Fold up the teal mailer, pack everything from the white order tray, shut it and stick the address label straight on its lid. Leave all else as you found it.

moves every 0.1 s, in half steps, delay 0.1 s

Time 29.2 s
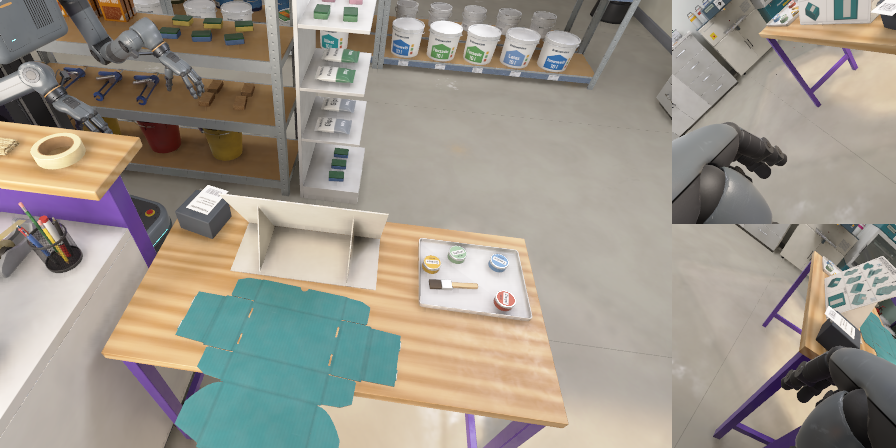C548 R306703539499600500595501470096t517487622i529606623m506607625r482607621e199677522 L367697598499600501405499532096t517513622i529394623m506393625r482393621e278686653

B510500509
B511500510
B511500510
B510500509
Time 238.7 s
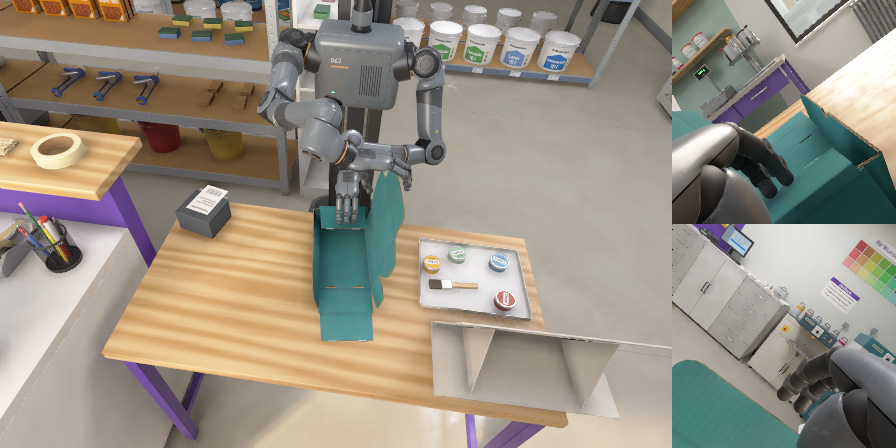C548 R539667439539592501592461502074t517501623i528592625m506592625r483593621e464660511 L514723465500595469501531595055t517490623i527418625m506418624r485423621e592715538

R510542499500502504500 Li500499500
R501538498500500504500
R498524499
hold
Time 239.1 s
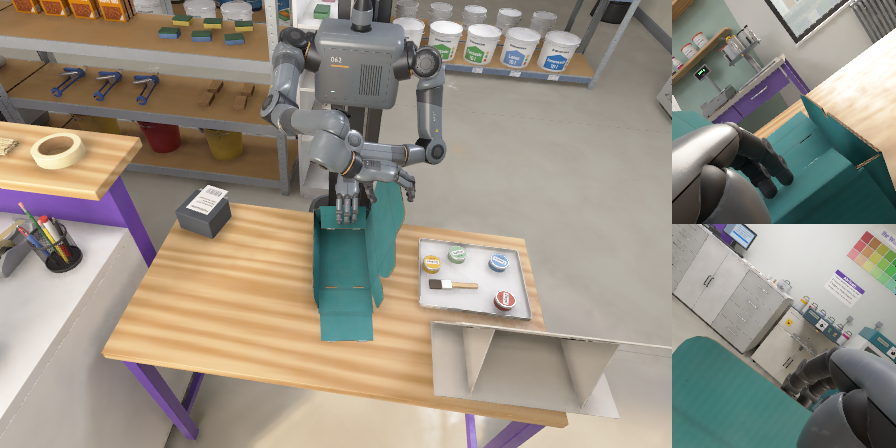C548 R541675439536593501593464502074t517501623i528592625m506592625r483593621e466663512 L514723465501595469501531595055t516490623i527418625m506418624r485423621e593714539

hold
hold
hold
R487498499
R472498500
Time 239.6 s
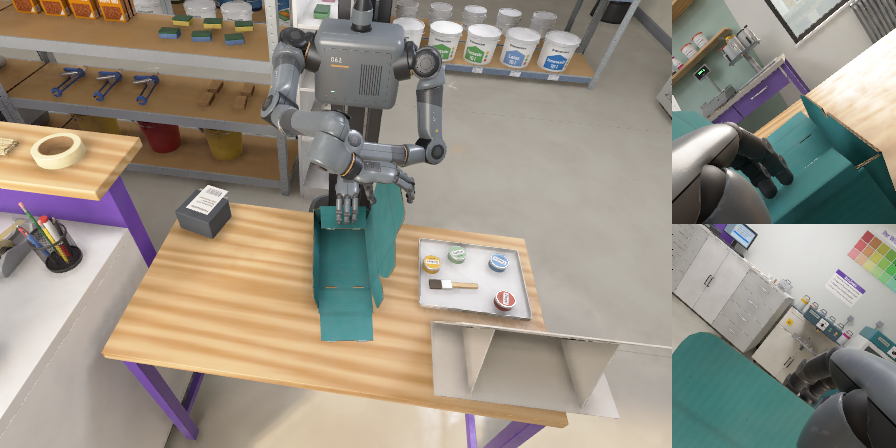C548 R541675439536593501593464502074t517501623i528592625m506592625r483593621e466663512 L514723465500595469501531595055t516490623i527418625m506418624r485423621e593714538

R465500500
R467500501
R468500502
R469500501
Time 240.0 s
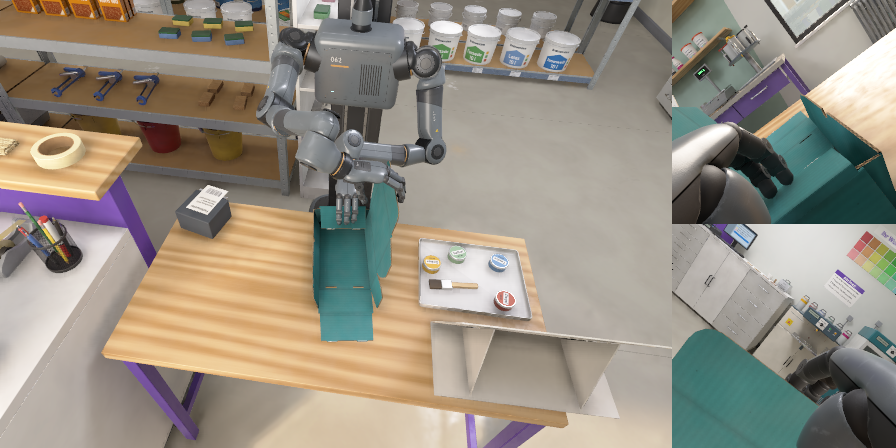C548 R535675439536593500593464502074t517501623i528592625m506592625r483593621e462664513 L514723465500595469501531595055t516490623i527418625m506418624r485423621e593714538

R470500499
R469500501
R469500501
R472502500
